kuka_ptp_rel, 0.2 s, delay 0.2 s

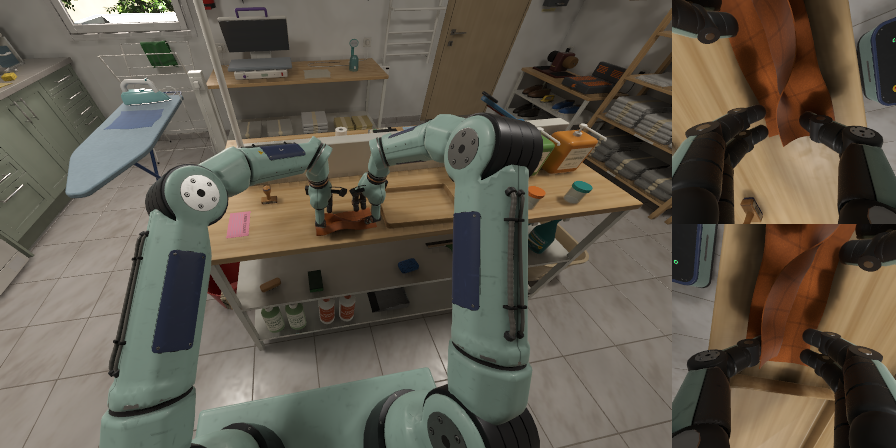R joints -8 40 -10 87 -26 52 -21, 698 -227 935, 16 8 -98, 96 23 18, 41, tips 0 -30 177, 15 34 178, -15 33 178. L joints -16 60 20 68 -62 71 13, 706 -79 936, 16 -8 -98, -95 26 -18, 42, tips 0 32 177, 15 -33 178, -15 -33 178. Torso joints 498. Camera 49 -13 1585, 68 -11 -72, -16 -99 0

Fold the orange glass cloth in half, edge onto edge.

R: PTP_REL {A1 0.37, A2 2.00, A3 0.22, A4 -3.63, A5 -0.11, A6 1.86, A7 -1.07}
R: GRIP(54.0)
L: PTP_REL {A1 0.44, A2 2.27, A3 1.45, A4 -4.18, A5 -1.91, A6 2.45, A7 -2.04}
L: GRIP(54.0)
SET_torso({t1 1.1})
